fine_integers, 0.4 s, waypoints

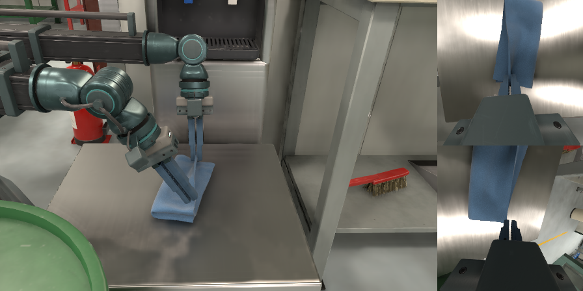R 397 -598 493, 36 -36 -86, 61 -61 51, 4. L 527 -486 471, -20 -23 -95, -71 70 -2, 3. Camera 56 -971 909, 64 57 -52, 68 -74 3
39723,-59834,49348,24312,10046,2731,400,52728,-48583,47119,10975,-26397,2045,317

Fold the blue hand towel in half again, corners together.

39722,-59835,49360,24315,10047,2730,700,52982,-48704,47133,10847,-26319,1765,519
